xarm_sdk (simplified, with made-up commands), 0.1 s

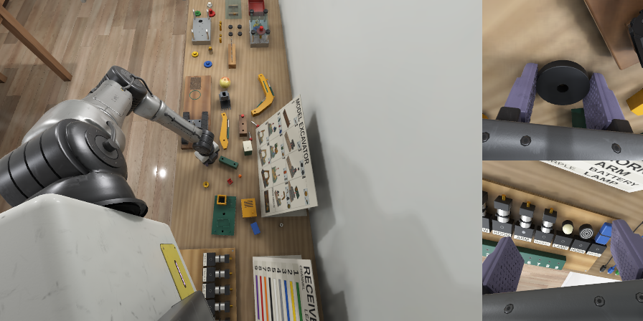R 60 -240 210, -2 -1 -100, 2 -100 1, 94. L 243 441 13, 0 0 -100, 95 30 0, 50. Base. Head 61 69. Camera 187 49 937, 18 31 -93, 87 -49 0
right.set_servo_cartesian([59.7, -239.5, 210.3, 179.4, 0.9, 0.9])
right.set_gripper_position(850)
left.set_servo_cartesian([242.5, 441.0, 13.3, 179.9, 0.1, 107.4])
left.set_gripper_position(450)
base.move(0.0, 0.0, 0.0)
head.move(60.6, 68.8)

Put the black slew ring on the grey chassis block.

right.set_servo_cartesian([59.6, -239.5, 210.2, 179.5, 0.8, 0.9])
left.set_servo_cartesian([242.5, 441.0, 15.3, 179.9, 0.1, 107.4])
left.set_gripper_position(362)
head.move(60.5, 68.8)
